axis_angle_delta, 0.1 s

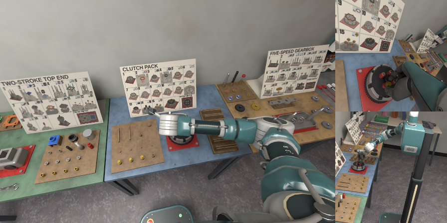R 468 -141 906, 2 0 -100, 66 -75 1, 9, tips 15 30 124, 15 64 126, 7 44 74, -10 40 66, -22 39 59. Base. Head -11 53. Camera 127 -17 1528, 59 -11 -80, -19 -98 0

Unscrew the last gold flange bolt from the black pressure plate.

position: -0.1 -0.1 -0.1; rotation: -0.11 0.42 -0.90 0.7; thumb: 0.0 0.0 0.0; index: 0.0 0.0 0.0; middle: 0.0 0.1 0.0; ring: 0.0 0.0 0.0; little: 0.0 0.0 -0.1
base: 0.0 0.0 0.0
